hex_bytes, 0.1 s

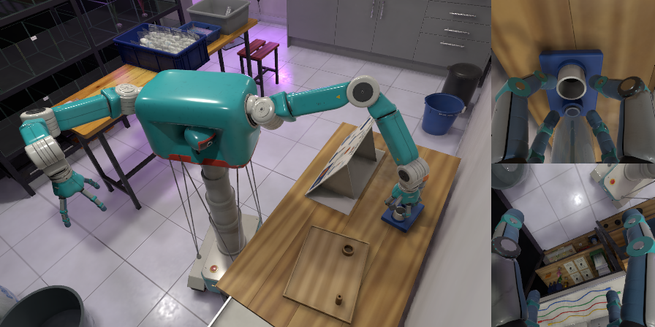R -566 729 617, 0 100 0, 96 0 -28, 126, tips 0 -73 123, 72 0 123, 0 72 123, -72 0 123. L 463 986 728, 10 99 11, -100 10 1, 51, tips 0 32 123, 32 0 123, 0 -32 123, -32 0 123. Base. Camera 1083, -7 70 71, 100 10 0

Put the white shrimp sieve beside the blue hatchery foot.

8008008008008008000008008008008008008008008008008008008008368466E2800800800942800800800800800800800800800800800800800800800
